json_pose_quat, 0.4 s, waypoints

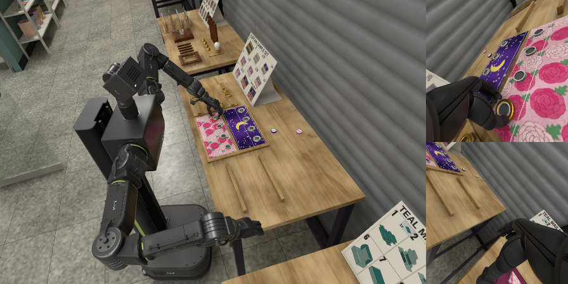R 470 -420 198, 0 0 -100, 82 57 0, 81, tips 13 -10 103, 18 89 104, 3 89 105, -11 90 102, -24 88 86. L 327 412 28, 2 -1 -100, -97 24 -2, 32, tips 13 -17 105, 20 -62 106, 5 -62 106, -8 -34 55, -18 -33 50. Base. Camera 499 -860 1065, -12 71 -70, 99 4 -13
{"right": {"position": [0.470, -0.420, 0.198], "rotation": [0.000, -0.466, -0.885, 0.000], "gripper": 0.081, "thumb": [0.013, -0.010, 0.103], "index": [0.018, 0.089, 0.104], "middle": [0.003, 0.089, 0.105], "ring": [-0.011, 0.090, 0.102], "little": [-0.024, 0.088, 0.086]}, "left": {"position": [0.327, 0.412, 0.028], "rotation": [0.006, -0.618, 0.786, -0.010], "gripper": 0.032, "thumb": [0.013, -0.017, 0.105], "index": [0.020, -0.062, 0.106], "middle": [0.005, -0.062, 0.106], "ring": [-0.008, -0.034, 0.055], "little": [-0.018, -0.033, 0.050]}, "base": [0.000, 0.000, 0.000]}

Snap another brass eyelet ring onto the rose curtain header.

{"left": {"position": [0.339, 0.472, 0.038], "rotation": [0.007, -0.642, 0.767, -0.008], "gripper": 0.053, "thumb": [0.013, -0.006, 0.105], "index": [0.020, -0.072, 0.106], "middle": [0.005, -0.072, 0.105]}}
